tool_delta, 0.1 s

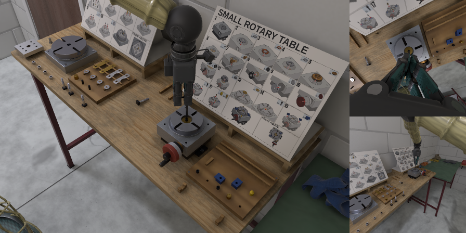R 23 608 667, 1 100 0, 8 0 -100, 4. Base. Camera 1650, 0 71 70, 100 0 0

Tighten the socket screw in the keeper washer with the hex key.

R500498501500499516496 B500500500
